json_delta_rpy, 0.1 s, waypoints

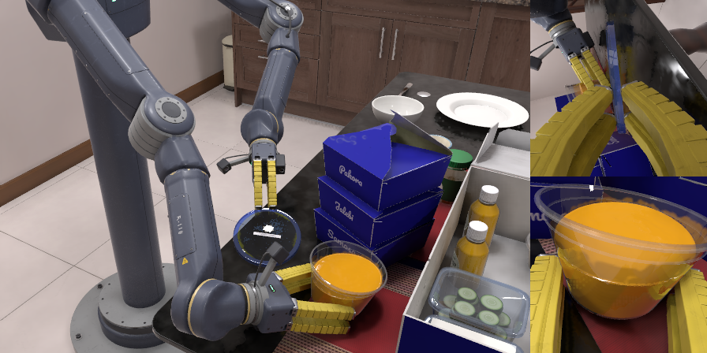R 728 -469 23, 73 63 -27, 66 -76 0, 94. L 547 -288 46, 32 -88 -36, -12 33 -93, 6. Camera 816 -1118 660, -26 81 -52, 95 31 0

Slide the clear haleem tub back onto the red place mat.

{"right": {"position": {"x": -0.1, "y": -0.2, "z": 0.5}, "rotation": {"roll": -0.1, "pitch": 0.3, "yaw": -0.2}, "grip": 0.81}, "left": {"position": {"x": 0.1, "y": 0.5, "z": -18.6}, "rotation": {"roll": 0.0, "pitch": 0.0, "yaw": 0.1}, "grip": 0.00}}
